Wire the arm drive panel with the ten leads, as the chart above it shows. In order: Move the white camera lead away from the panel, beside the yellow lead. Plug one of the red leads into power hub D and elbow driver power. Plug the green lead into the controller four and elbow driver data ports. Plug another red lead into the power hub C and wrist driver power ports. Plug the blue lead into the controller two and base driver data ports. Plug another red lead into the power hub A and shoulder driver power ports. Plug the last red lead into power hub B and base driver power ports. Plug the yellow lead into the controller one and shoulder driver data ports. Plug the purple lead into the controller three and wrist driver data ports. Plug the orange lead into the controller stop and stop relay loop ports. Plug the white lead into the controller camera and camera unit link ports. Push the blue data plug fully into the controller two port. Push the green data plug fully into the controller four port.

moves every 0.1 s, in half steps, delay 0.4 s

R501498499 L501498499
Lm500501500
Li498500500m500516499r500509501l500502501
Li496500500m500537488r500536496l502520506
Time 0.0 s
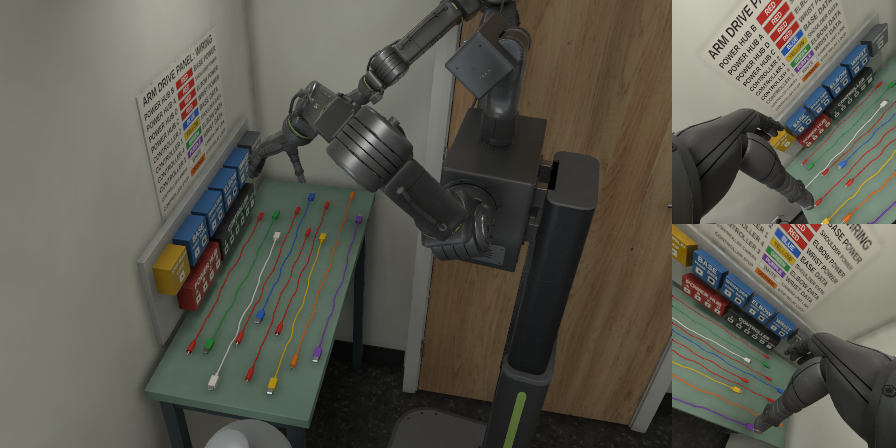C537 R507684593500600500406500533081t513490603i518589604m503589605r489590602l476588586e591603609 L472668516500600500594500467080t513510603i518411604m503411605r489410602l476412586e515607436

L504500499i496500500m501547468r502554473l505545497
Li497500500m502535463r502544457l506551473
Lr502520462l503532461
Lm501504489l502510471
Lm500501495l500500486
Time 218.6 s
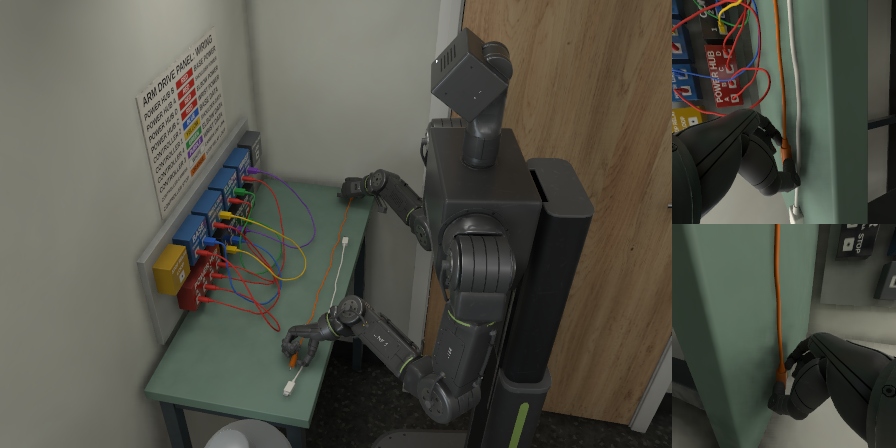C537 R511780661498568573400500498010t515524591i514556592m505536562r491534555l482533550e565740565 L475780489454568443578500437011t514477590i514444592m506464562r492466555l482467550e557742438

R500500494i501495500 Li501505500
Ri500495500 Li501505500
Rt500499499i500498499 Lt500502500i500501500
R503500497t501502497i501496497m500500498r500500498l500501498 Lt500500499i500503498m500500499l500500499
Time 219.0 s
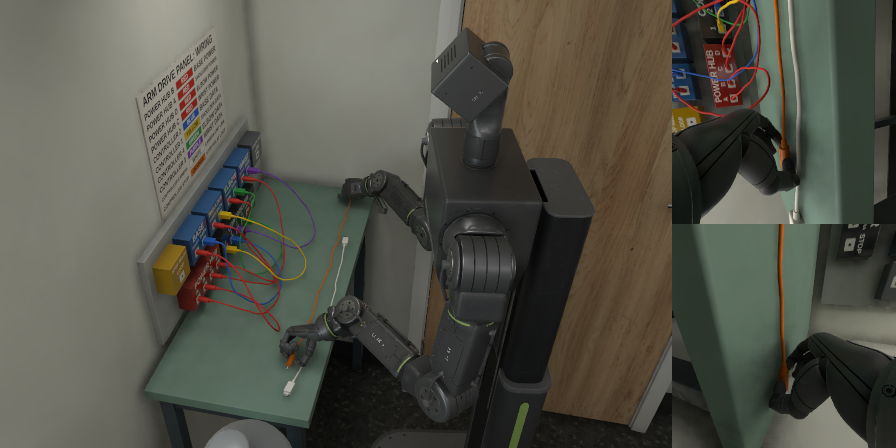C537 R511780661498568573400500498007t514526590i515554592m505536562r491534555l482533550e565740565 L474780489454568443578500437008t514476590i515446592m506464562r492466555l482467550e556742439

R503494497t501506496i501493495m500500497l501500498 L503496497t501496497i501506496m500500497r500500498l500500498
R503486497i501494497r500500498l501500498 L503488500t501492496i502509495
R501472496m500500497r500500498l501500498 L503474500t501494498i501506498m500500497r500500497l501500498
R501462493t500504499i500497500r500500498 L503464503t500496499i500503500m500500497l501500498e494498497
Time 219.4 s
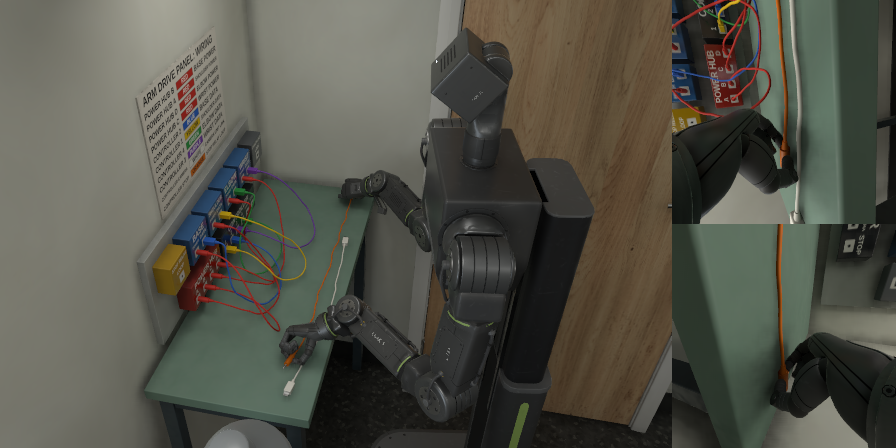C537 R511780661498568573400500498004t514527591i515551592m505536562r491534555l482533550e564740564 L474780489454568443578500437005t514474591i515449592m506464562r492466555l482467550e556742439

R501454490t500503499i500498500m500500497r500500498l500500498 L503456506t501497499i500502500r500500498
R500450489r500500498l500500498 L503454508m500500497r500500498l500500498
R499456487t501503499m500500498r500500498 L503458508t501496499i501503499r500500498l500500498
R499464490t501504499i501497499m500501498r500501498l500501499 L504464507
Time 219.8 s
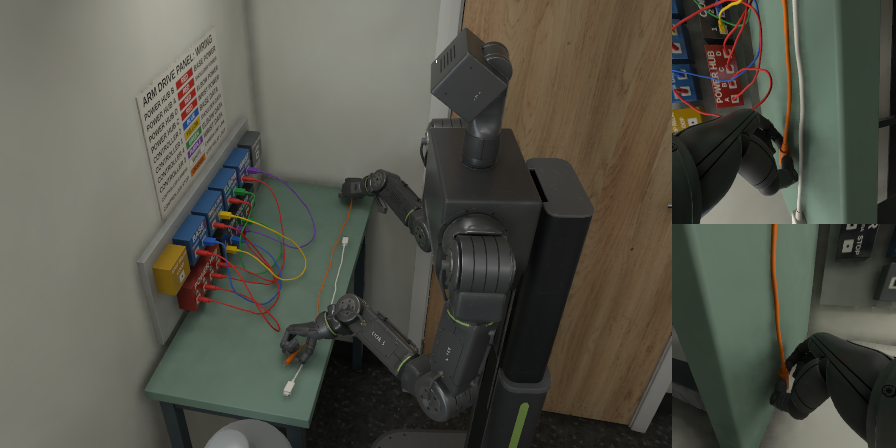C537 R511779660498568573400500498003t515527589i515549590m506537559r492534553l483533548e565740563 L474779489454568443578500437003t514474590i516452590m506464559r492466553l482467548e556742439

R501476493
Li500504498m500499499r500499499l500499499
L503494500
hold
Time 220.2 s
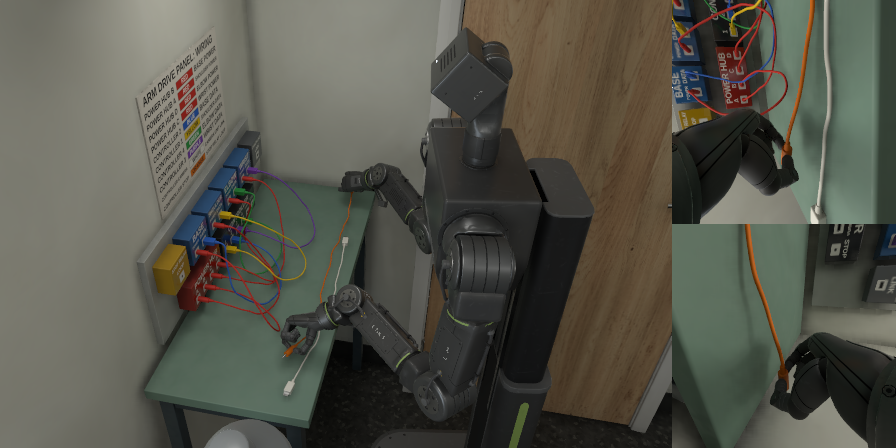C537 R511771659498568573400500498003t514527590i515549591m506537556r492534550l482533545e565741562 L474772491454568443578500437003t515473590i516452591m506464556r492466550l482467545e555742439

R500498497 L501498499
hold
L500500497
R501498499 L496510499
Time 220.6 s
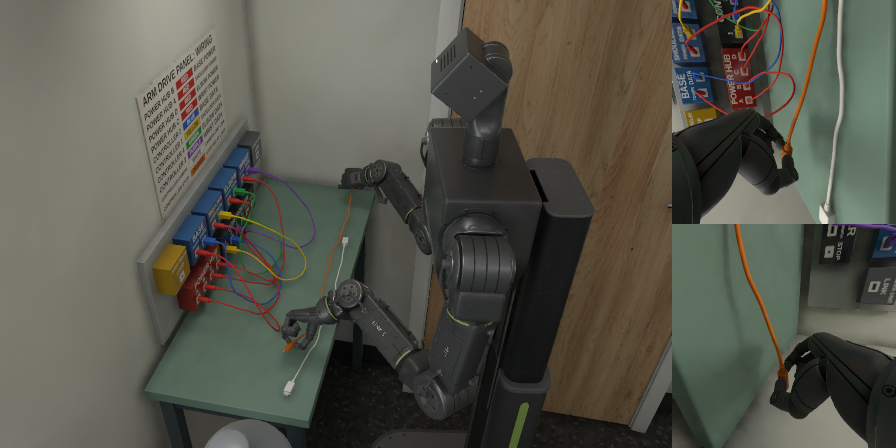C537 R511769658498568573400500498003t515528590i516549591m506538554r492535549l482534545e565741561 L475770491454568443578500437003t515473590i515452591m506463555r492466550l482466545e555742440

L489520500
L480532500
L476540501
L479542501
L486538500t500495497i501505498r499499499
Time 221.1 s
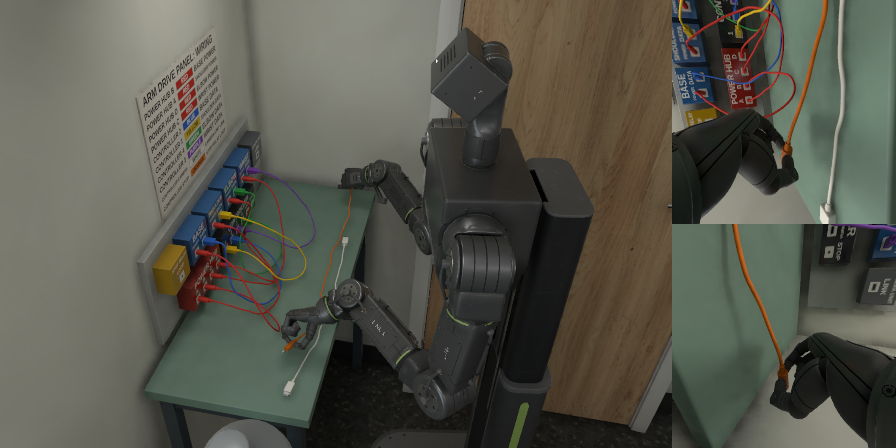C537 R511769658498568573400500498003t515528590i516549591m506538554r492535549l482534545e565741561 L474770491454568443578500437003t515473590i515452591m506463555r492465549l482466544e555742440

L492528500t500494497m500500499l500499499
L496520499t500495498
L499512499t500498499i500502499r501500500l500501500
Lt501501500i500499500m500500501r501501501l500501501
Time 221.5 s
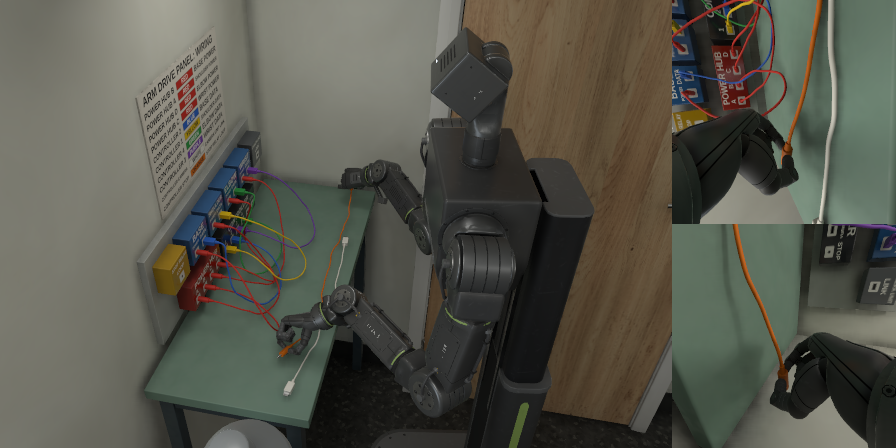C537 R511769658498568573400500498003t515528590i516549591m506538554r492535549l482534545e565741561 L471776492454568443578500437003t515473590i515452591m506463555r492465549l482466544e553741441

Lt501502500i500498500m500500501
Lt501502500i500498500
Lt500503500i499497500
Lt500503500
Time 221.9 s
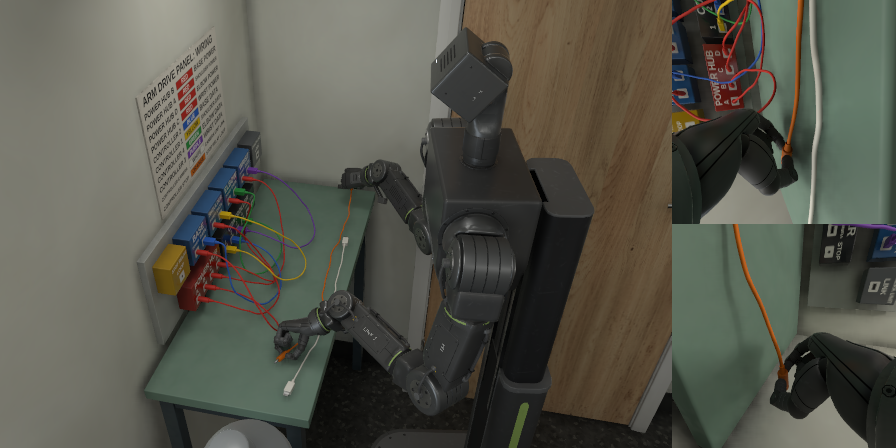C537 R511769658498568573400500498003t515528590i516549591m506538554r492535549l482534545e565741561 L469780492454568443578500437003t514473590i515452592m506463554r492465549l482466544e552741442

Lt500501500i500496500m500500502r500500502l500500501
Lt500499500i500497500m500501504r500500504l501501503
L503500497m500500505
L501502496m500500505r499500504l500501503
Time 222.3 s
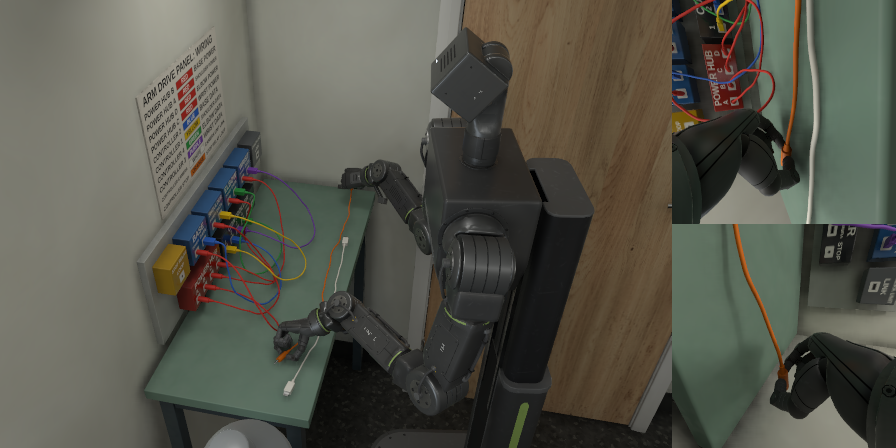C537 R511769658498568573400500498003t515528590i516549591m506538554r492535549l482534545e565741561 L469780492454568443578500437007t515476590i515449592m506463555r492466549l482466545e552741442

Lr499500502
L499504496
Lm500500501r500500501l500500501
Lt500498500i500503500
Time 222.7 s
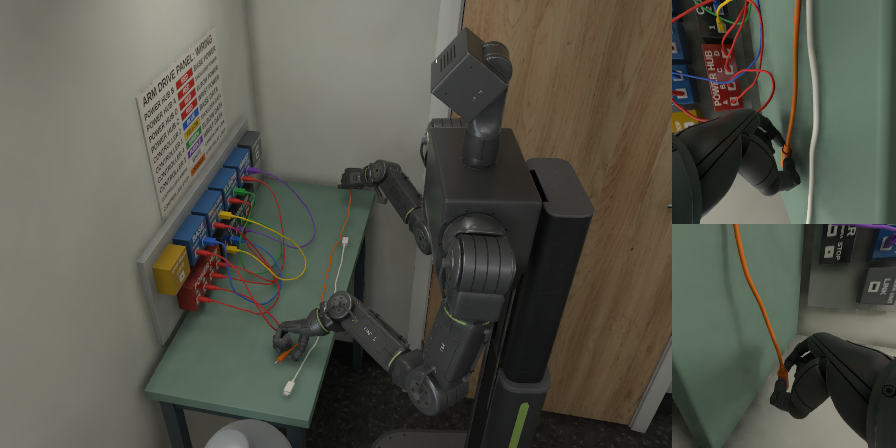C537 R511769658498568573400500498003t515528590i516549591m506538554r492535549l482534545e565741561 L469780492454568443578500437009t515476590i515446592m506463558r492466553l482467547e552741442

L501500499t500495500i500505500
L503500500
Li500505500
Lt500503500i500501500
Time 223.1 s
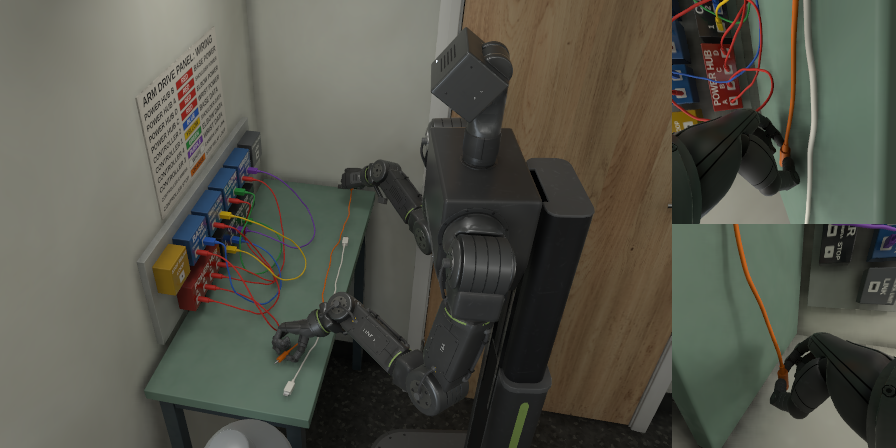C537 R511769658498568573400500498003t515528590i516549591m506538554r492535549l482534545e565741561 L469780492454568443578500437009t514476590i515446591m506463562r491466555l482467549e552741442

Lt501500499i501503498
Lt501496497i501506496m500500497r500500497l501499498
L503496500t501492497i502508496
L503488500t501494498i501506498
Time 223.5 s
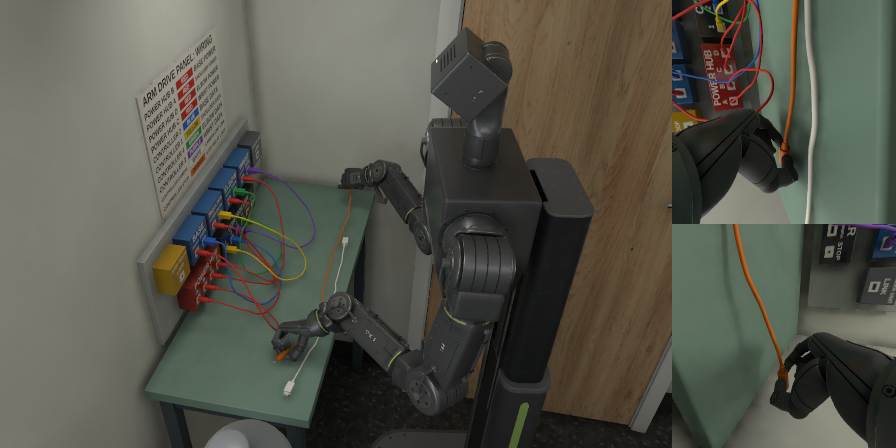C537 R511769658498568573400500498003t515528590i516549591m506538554r492535549l482534545e565741561 L469780492454568443578500437003t514472590i515449592m506463562r492466555l482467549e552741442

L503474503t500497499i500504499m500500497r500500498l500500498
L503462506t500498499i500503499r500500498
L503454508m500500497r500500498l500500498
L504452510m500500497r500500498l500500498
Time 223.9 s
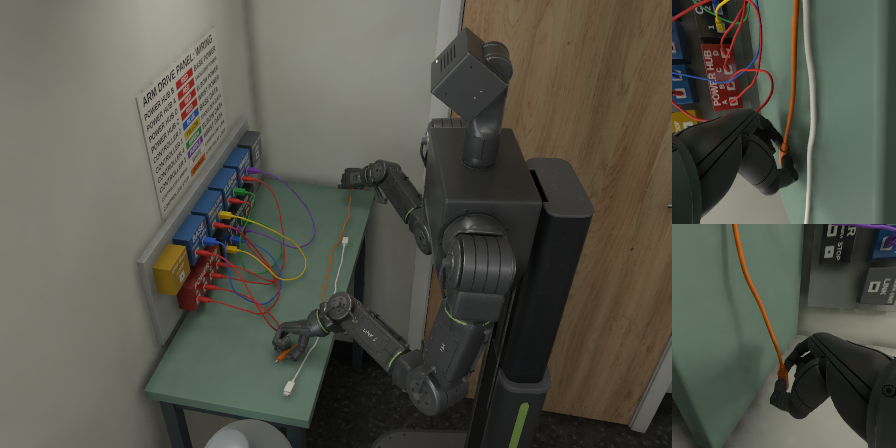C537 R511769658498568573400500498003t515528590i516549591m506538554r492535549l482534545e565741561 L469780492454568443578500437003t515473589i515451591m506463560r492466553l482466548e552741442

L503456508t501496499i501504499l500499498
L504464507
L503476503r500499499
hold
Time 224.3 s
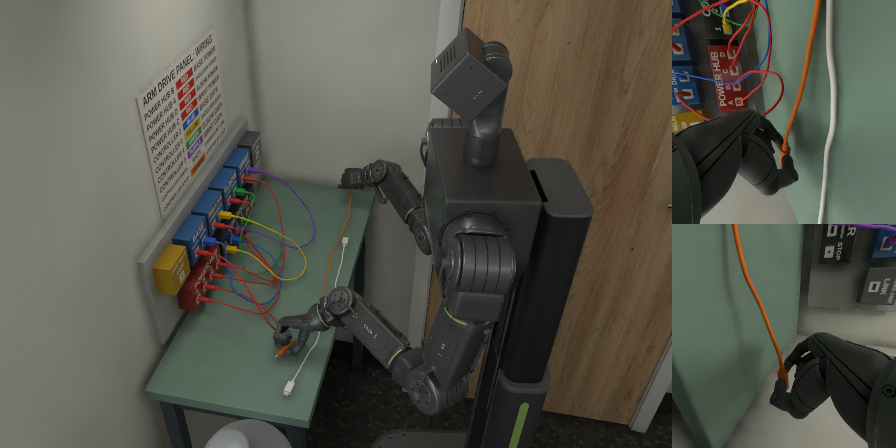C537 R511769658498568573400500498003t515528590i516549591m506538554r492535549l482534545e565741561 L470776493454568443578500437003t514473590i515451591m506463557r492466551l482466546e552741442

hold
hold
hold
R494484494503500500500 L499488499499504501500
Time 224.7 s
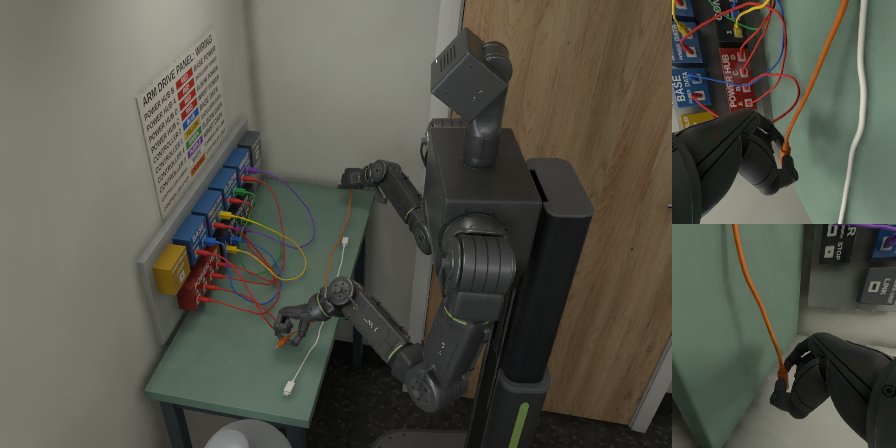C537 R511769658498568573400500498003t515528590i516549591m506538554r492535549l482534545e565741561 L470770495454568443578500437003t515473590i516451592m506463554r492465549l482465544e552741444

R484470490503498500500 L497476500497508503500
R473448484506494500500e482502493 L493458501496514507500
R462430479507492501500 L490442501494518508500e477498477
R450408473510488501500 L486424503492524511500
R441390469510486501500 L483410503490528513500
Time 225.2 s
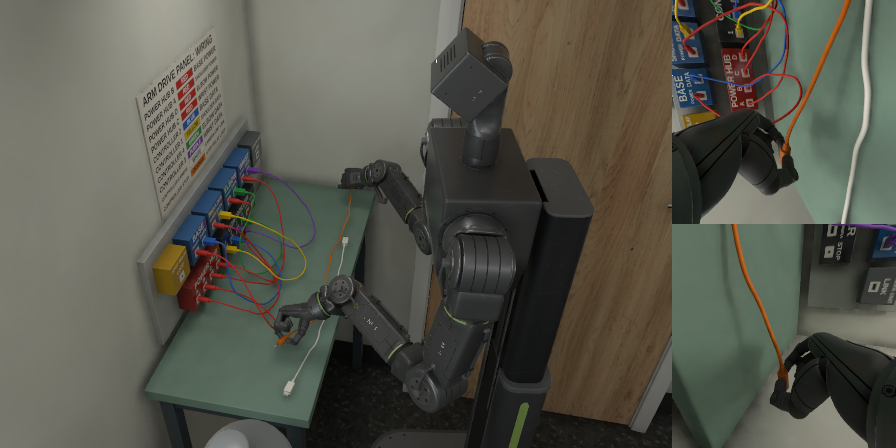C537 R510768658498568573400500498003t515528590i516549591m506538554r492535549l482534545e564741561 L470769495453568443577500436003t515473590i516451592m506463554r492465549l482465544e551741443

R432384461510484501500 L482402501489530514500
R428392453510480501500t502505498i500496499r500501499l500501499e480494517 L482398501487532516500
R422426431508476503500t502506497i500495498m500500499e513496518 L476404501487532516500i500504498
R418464410507472501500t502507497i501494498r500501498l500501499e544496521 L470416504489534514500
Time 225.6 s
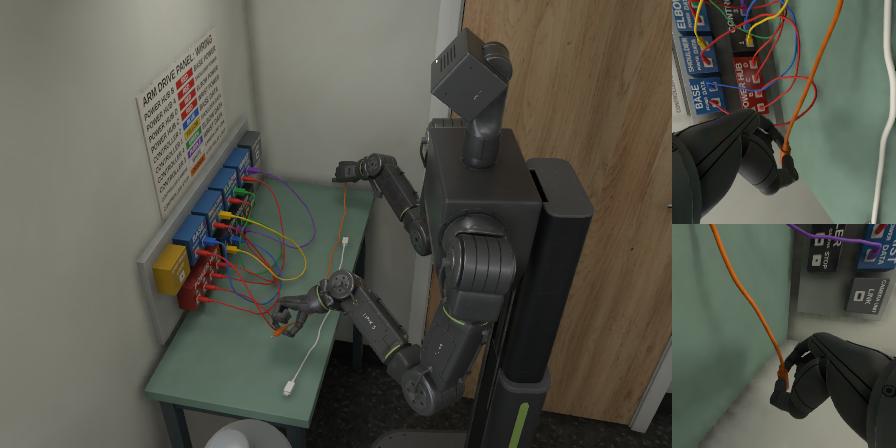C537 R505760656495566575400500494003t515528590i516549591m506538554r492535549l482534545e561741560 L468761495446565446572501430003t515473590i516451592m506463554r492465549l482465544e549741441

R415496393504468501500i501494497e564496527 L460432506492534514500
R415514384503466503500t501508496i501493497m500500499l500500499e567490535 L455448509493536513500t500495498i501505497r500499499
R415522381503464503500t501509496i501492496e550490532 L449458509494536514500m500499499
R416526383501464501500 L446464509496536513500t500494498i501506497r500499498l500500499
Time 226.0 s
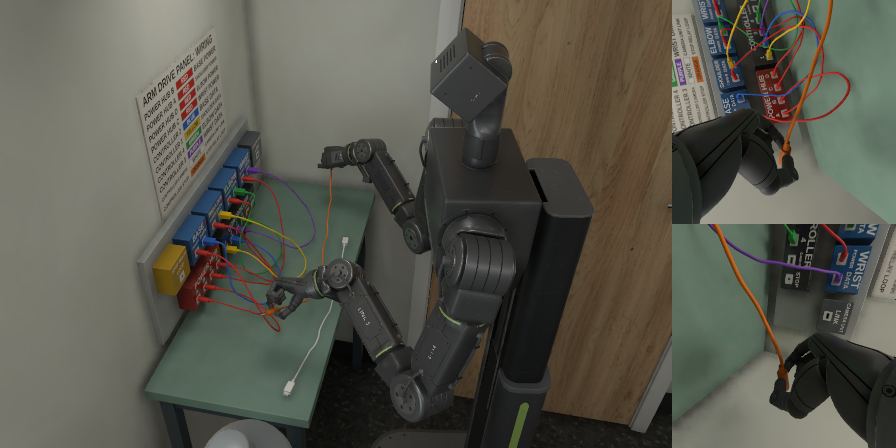C537 R493743649488561578401500484003t515528590i515549592m506538554r492536549l482535544e559740562 L464746496433557452559501419003t515473590i516451592m506463554r492465549l482465544e543739436

R419528394499460499500 L446466509496536513500t501493497i502507496
R423532412496458496500 L446468509497536508500t501492497i502508496m500500499
R432536444492454492500t500509496i502491496 L451476510497536500500
R443540472489452486500 L453486510499534490500t501491496i501509495
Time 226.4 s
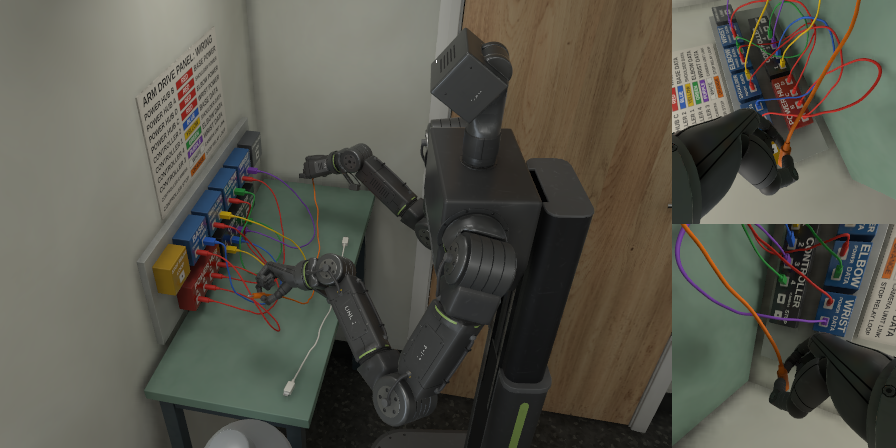C537 R479743632475559577405501468003t516528590i515549592m506538553r492536547l482535543e567739566 L457736498421549464542500409003t515473590i515452592m506463554r492464548l482465544e534736431

R452542492487452484500e472464591 L456494510500532483500
R456542501486452483500e462460586 L458498509501532479500
R458540506486452483500e451458578 L459500507501530476500
R456540507486452483500 L459500504503530475500
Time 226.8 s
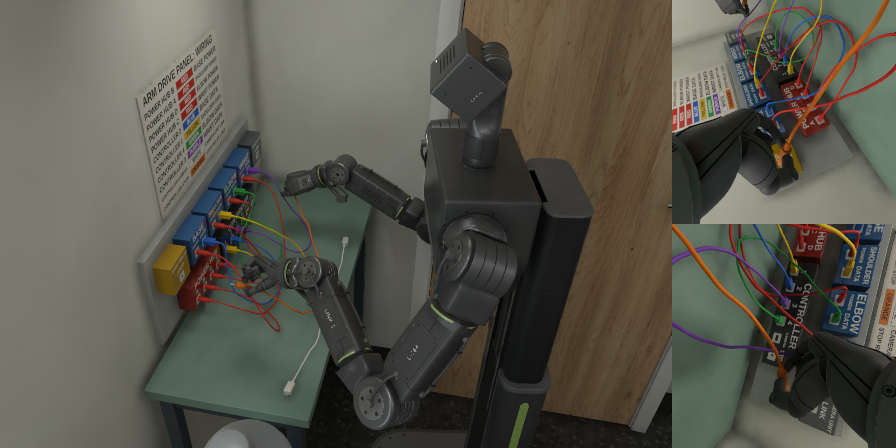C537 R466748618460560569414502449003t516528590i515549592m506538553r492536547l482535543e567738571 L448731500413544479524500403003t515472590i517452592m506462553r492464547l482465543e525730425

R459536510487450484500 L460500503503530475500
R463530514487450487500 L460500506503530475500
R472520517489450489500 L459500504500530475500
R477512520489450492500 L458500506500528475500
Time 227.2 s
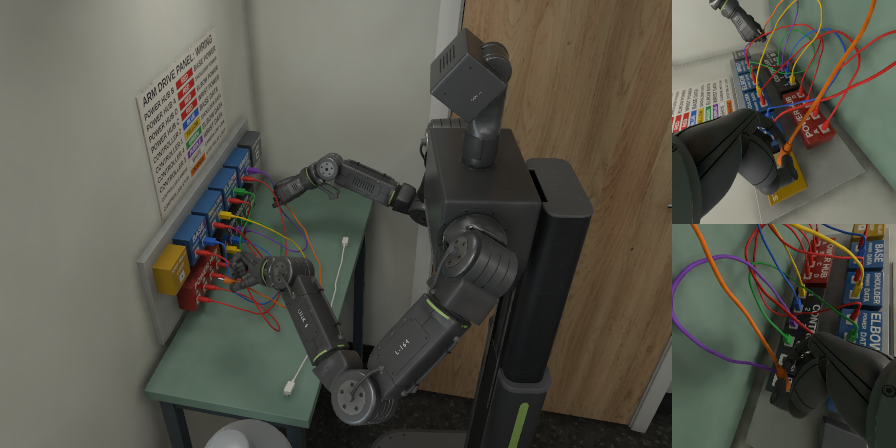C537 R456756616449570551433505426003t515528591i517548592m506538553r492536547l482535543e559731587 L440731503416554495505498400002t515472590i517452592m506462553r492464547l482465543e513720419

R480506520490452493500 L455498506500522475500
R483504517492456494500 L453496507500516472500
R486502514493464496500e424444523 L458496506499508473500
R492500511493470496500e434448518 L466494506497504477500t502493498i500507496l500499500
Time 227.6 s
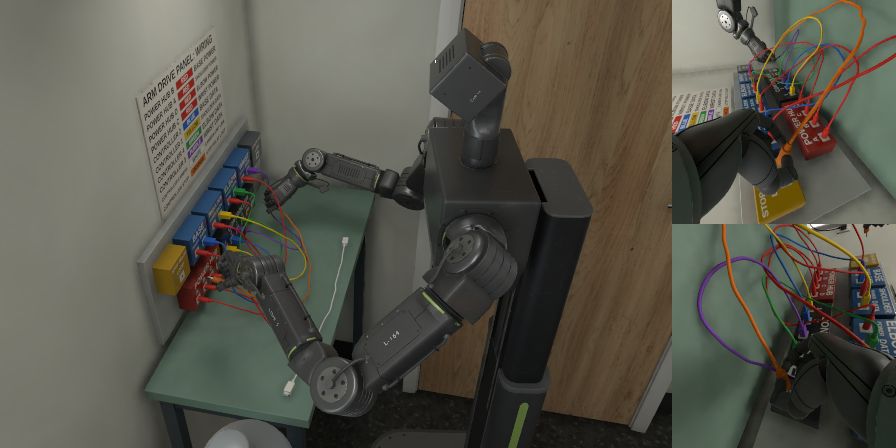C537 R450761618444576531456504410002t515528590i517548592m506538553r492536547l482535543e548724594 L434732505424565508488498401002t514472590i517452592m506462553r492464547l482465543e504710418

R496498507496478496500e451456516 L476494504499502484500t502494498
R500496506497486497500t501507497i500493496e463466511 L486494503499500490500t502496499i499504498
R501496501t501505498i500495497 L494496500500500494500m500500501r500500501l501500500
Rm500500501r500500501l501500501 Ll501501501
